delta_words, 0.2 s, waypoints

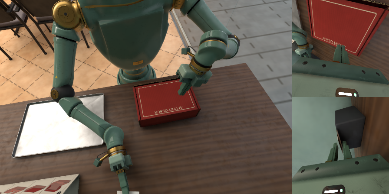R -97 607 -23, 33 0 -95, 0 100 0, 16. L 118 522 322, -32 93 -18, 92 35 16, 1. Base. Camera 1482, -4 86 50, 100 5 0

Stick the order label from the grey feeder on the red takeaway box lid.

R right 0 tipaway 0 close 3 L open 5 B500500500
